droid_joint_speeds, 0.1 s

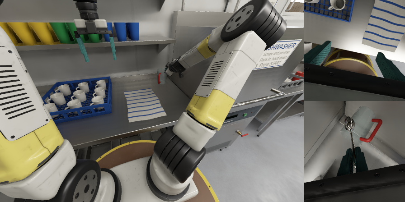R joints 65 27 52 112 13 -16 -95, 728 -395 206, 89 -11 -43, -26 67 -70, 8. L joints -21 11 1 76 -9 96 21, 510 53 385, 0 0 -100, 0 -100 0, 110. Camera -53 -27 516, 77 -23 -60, -29 -96 0

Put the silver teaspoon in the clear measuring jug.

[-0.10, 0.05, 0.08, -0.08, 0.69, -0.17, -0.12, 1.00, 0.00, 0.00, 0.00, 0.00, 0.00, 0.00, 0.00, 0.00]
